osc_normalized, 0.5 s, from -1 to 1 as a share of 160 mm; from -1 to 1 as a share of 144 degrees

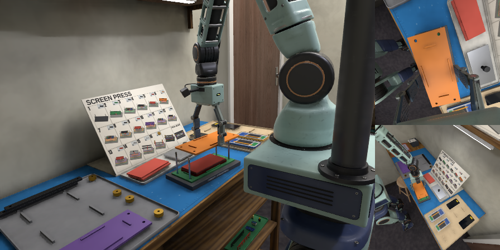R 362 -101 127, 0 0 -100, 99 -14 0, 95. Base. Camera -135 634 430, 60 -75 -28, -79 -61 -5

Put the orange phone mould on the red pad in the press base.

[0.052, 0.068, -0.011, 0.000, 0.000, 0.000, -0.16, 0.000, 0.000, 0.000]
